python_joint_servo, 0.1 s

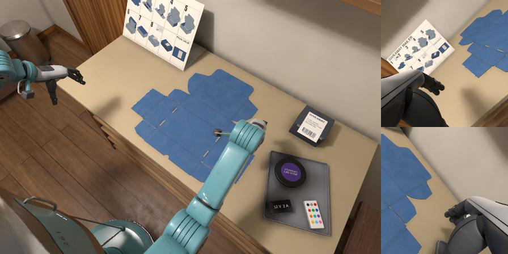R joints 60 4 -5 68 1 -83 -3, 682 -251 143, 1 -12 -99, 100 5 0, 96, tips 15 -12 123, 21 106 124, 4 106 125. L joints 19 56 7 132 54 -95 31, 428 357 193, 0 0 -100, -100 0 0, 96, tips 15 12 123, 21 -106 124, 4 -106 125. Torso joints 305. Base. Camera 293 -288 833, 39 29 -87, 61 -79 1
right.servo_j([1.045, 0.069, -0.085, 1.185, 0.021, -1.446, -0.048])
right.gripper.move(0.096)
right.move_thumb(0.015, -0.012, 0.123)
right.move_index(0.021, 0.106, 0.124)
right.move_middle(0.004, 0.106, 0.125)
left.servo_j([0.335, 0.984, 0.125, 2.305, 0.934, -1.664, 0.533])
left.gripper.move(0.096)
left.move_thumb(0.015, 0.012, 0.123)
left.move_index(0.021, -0.106, 0.124)
left.move_middle(0.004, -0.106, 0.125)
torso.move(0.305)
base.move(0.000, 0.000, 0.000)

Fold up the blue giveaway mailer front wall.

right.servo_j([1.043, 0.052, -0.040, 1.169, 0.045, -1.476, 0.001])
